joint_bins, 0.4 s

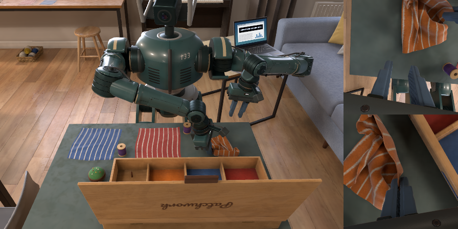R joints 104 -2 -109 89 -68 54 -167, 377 148 32, -7 31 -95, 94 -31 -17, 2. L joints 86 80 -64 140 -69 97 -118, 276 254 130, 1 -16 -99, -1 -99 16, 26. Torso joints 254. Base. Camera 1060 -9 746, -79 1 -62, 2 100 0

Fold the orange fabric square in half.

122 148 132 147 118 102 127 0 111 139 123 123 124 88 89 24 128 128 128 128
